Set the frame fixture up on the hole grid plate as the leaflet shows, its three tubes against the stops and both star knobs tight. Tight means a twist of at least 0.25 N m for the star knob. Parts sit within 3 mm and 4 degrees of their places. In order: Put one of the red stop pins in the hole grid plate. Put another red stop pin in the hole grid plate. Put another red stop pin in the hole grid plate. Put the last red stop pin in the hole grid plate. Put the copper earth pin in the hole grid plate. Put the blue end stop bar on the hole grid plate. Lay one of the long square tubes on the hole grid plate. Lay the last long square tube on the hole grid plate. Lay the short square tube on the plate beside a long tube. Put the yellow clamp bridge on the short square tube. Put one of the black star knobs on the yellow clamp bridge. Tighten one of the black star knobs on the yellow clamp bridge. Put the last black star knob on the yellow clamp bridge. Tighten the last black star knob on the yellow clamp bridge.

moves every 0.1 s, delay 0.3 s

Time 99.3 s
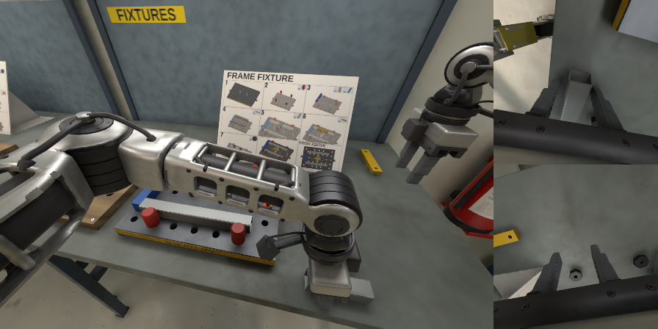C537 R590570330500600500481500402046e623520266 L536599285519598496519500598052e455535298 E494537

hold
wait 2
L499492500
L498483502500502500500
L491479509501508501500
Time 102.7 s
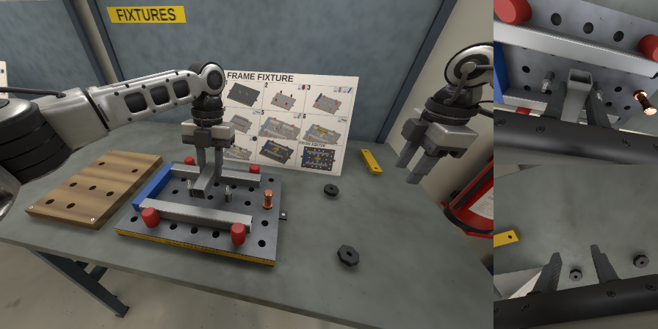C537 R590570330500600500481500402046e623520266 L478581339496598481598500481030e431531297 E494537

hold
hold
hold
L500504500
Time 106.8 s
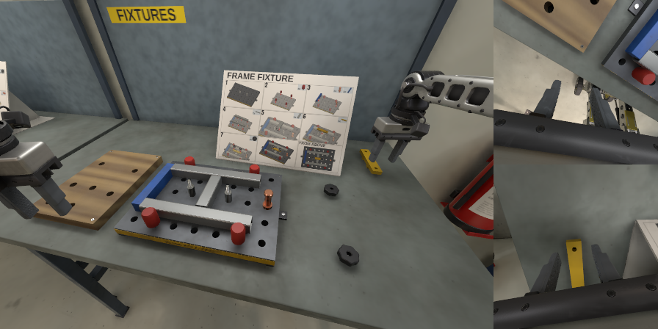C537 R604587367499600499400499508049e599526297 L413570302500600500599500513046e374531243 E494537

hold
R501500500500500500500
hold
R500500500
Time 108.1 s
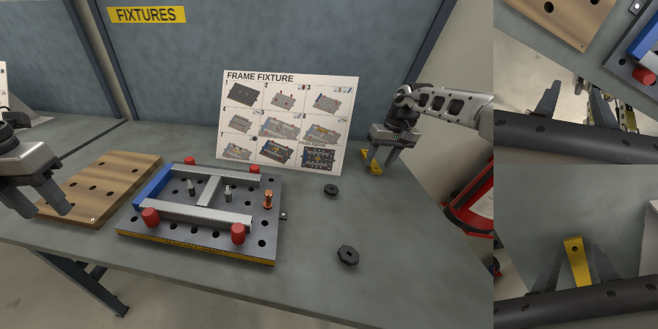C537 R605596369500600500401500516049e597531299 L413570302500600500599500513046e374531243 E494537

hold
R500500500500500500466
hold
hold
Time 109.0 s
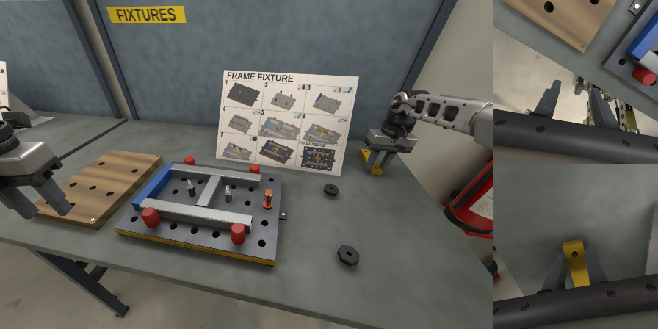C537 R605598370500600500401500516028e597531299 L413570302500600500599500513046e374531243 E494537

R497464495501499500500
R495453487501498500500
R491453476501496500500e526469473
R486461465500493500500e529472467
R481470458500491500500
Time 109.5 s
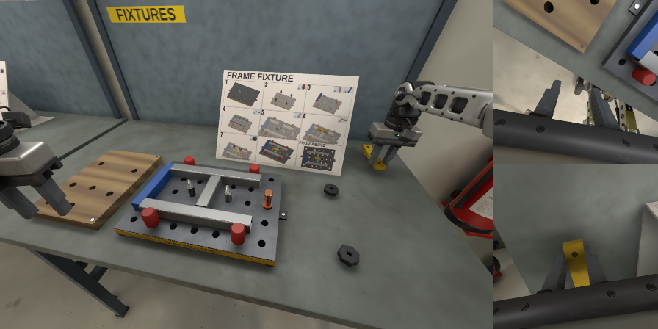C537 R604588368500600500401500515028e601524295 L413570302500600500599500513046e374530243 E494537

R476477456500490501500
R469484459500488501500
R461488466500485500500
R453493478499482500500
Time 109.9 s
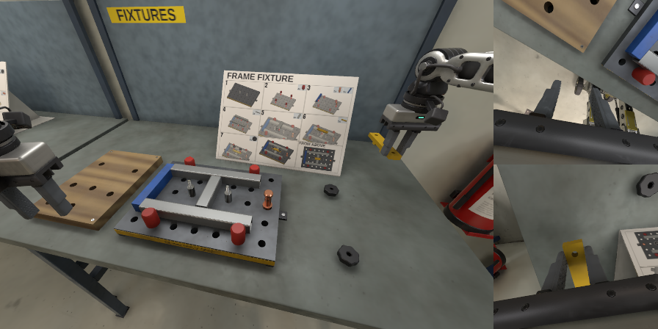C537 R598572352501600501400500504028e614516279 L413571302500600500599500513046e374531243 E494537

R449497488499481500500e490490509
R448500493500481500500e485489515
R448500495501481501500e483490517
R448501496500481501500
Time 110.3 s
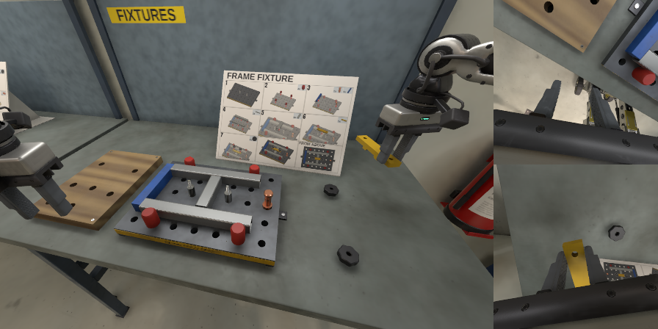C537 R580568339500600500402500480028e614513278 L413570302500600500599500513046e374531243 E494537

R449500497500481500500
R449500496501481501500
R449500496501482501500
R449501497500482501500e468493521
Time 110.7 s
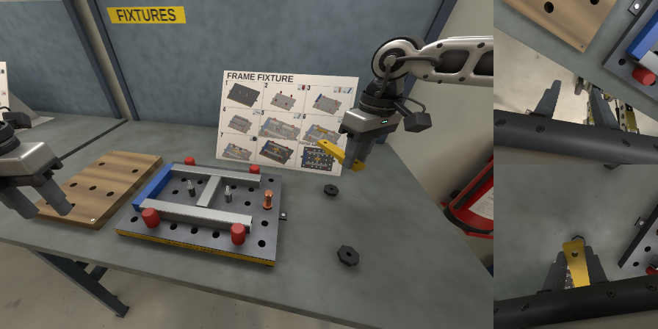C537 R555569337501600499413500450028e605509286 L413571302500600500599500513046e374531243 E494537

R448501497500481501500e466494520
R449501496501481501500e466496518
R449500496501482500500e464497517
R449500496501482500500e461499516
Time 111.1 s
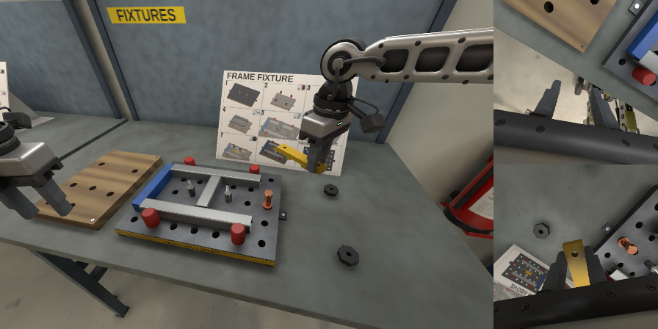C537 R535570335500600499428500430028e592507295 L413571302500600500599500513046e374531243 E494537

R449500496500481501500e460501514
R449501496500481501500e459503512
R450501497501482501500e459503509
R455507497501484501500e462506507
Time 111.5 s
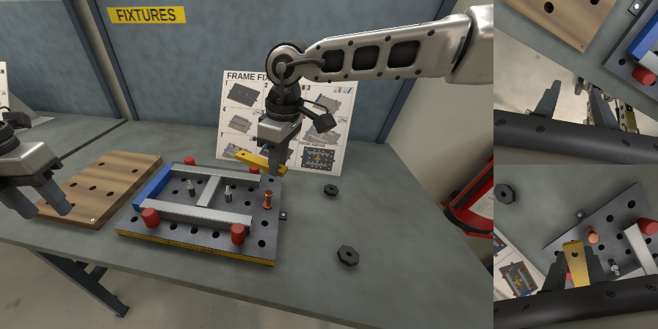C537 R513570333501600500451500413028e574506302 L413570302500600500599500513046e374531243 E494537

R463512497500486501500
R478514498500492501500
R491512500501497501500
R499507501
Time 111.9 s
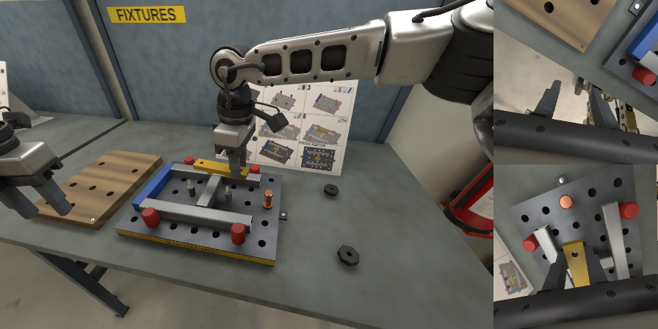C537 R490574331501600500478500402028e557509306 L413570302500600500599500513046e374531243 E494537

hold
R500499500500500501500
hold
hold
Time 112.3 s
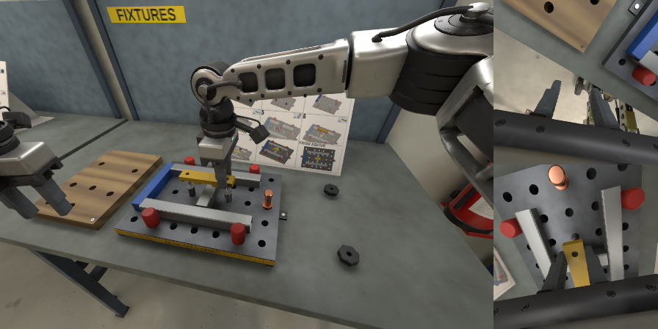C537 R488578331501600500481500402028e555511306 L413570302500600500599500513046e374531243 E494537

R500503500
R499508500
R499511499
R500511499
R500511500500500501500
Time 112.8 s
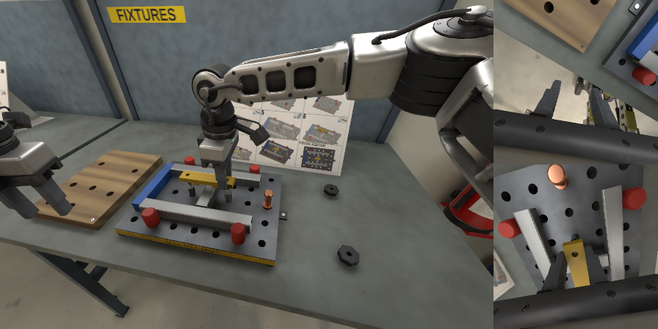C537 R488580331500600500481500402028e555512307 L413570302500600500599500513046e374531243 E494537

R500510500
R500506500
hold
hold
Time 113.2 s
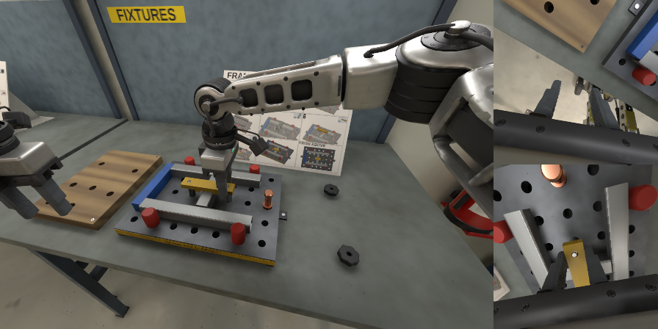C537 R488585331500600500481500402028e554515308 L413570302500600500599500513046e374531243 E494537

R500501500500500500516
hold
hold
hold
R500496500
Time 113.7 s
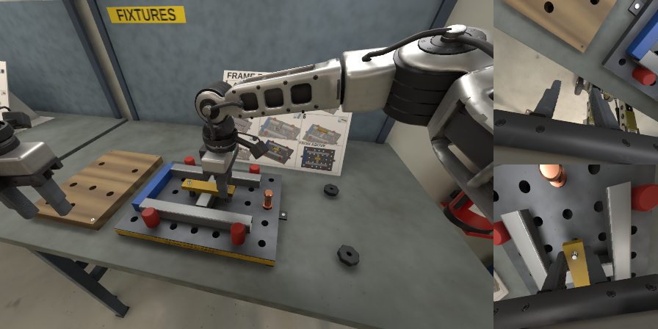C537 R488585331500600500481500402044e554515308 L413570302500600500599500513046e374531243 E494537

R500488500
R508481501500498500500
R521479503500494500500
R535484506500490500504
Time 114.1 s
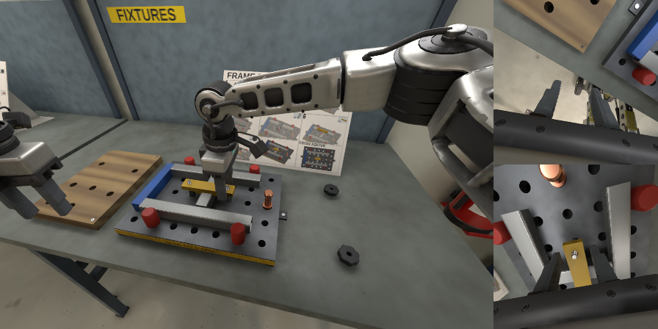C537 R488583331500600500481500402044e555514307 L413570302500600500599500513046e374531243 E494537

R546494508500487500500
R551502509500485500500e543501493
R553504509499485500500
R553503509500485499505
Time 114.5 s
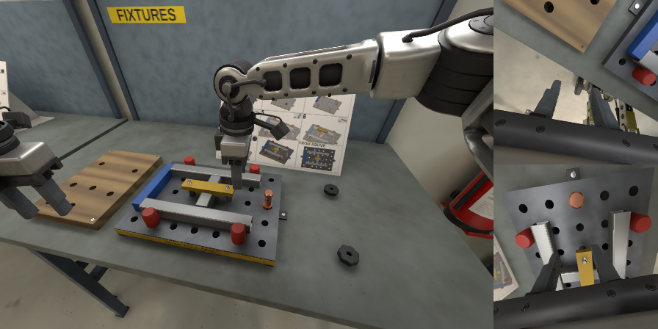C537 R502577334500600501495501400048e568512306 L413570302500600500599500513046e374531243 E494537

R553503509500485499500
R552503508500485500500
R552504508500485500500
R552504509500485499505e530506483
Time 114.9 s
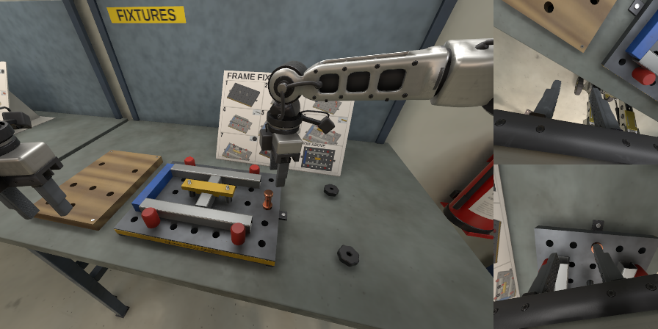C537 R525578338500600500518500402053e587514301 L413571302500600500599500513046e374531243 E494537

R552504509499485499500e527505482
R548507508499486500500
R540513507500489500500
R527516505500492499500
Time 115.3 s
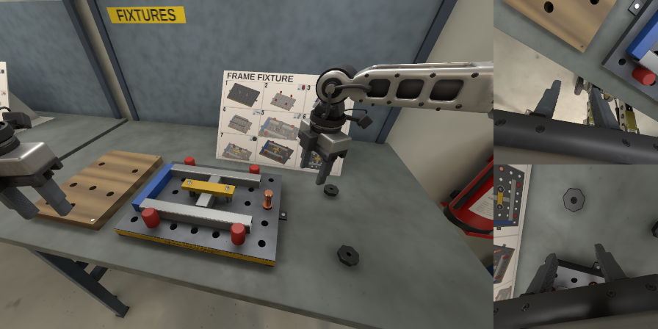C537 R548580342500600500540500408058e601517293 L413571302500600500599500513046e374531243 E494537

R513515502500496499500
R504510501
hold
hold
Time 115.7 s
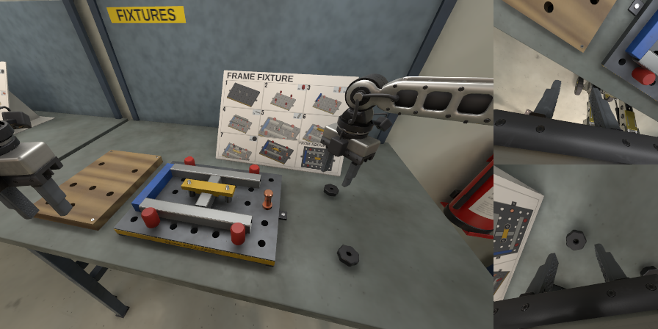C537 R561586344500600500551500414058e607522290 L413570302500600500599500513046e374531243 E494537

hold
R500506500
R500513500500501500500
R500521500
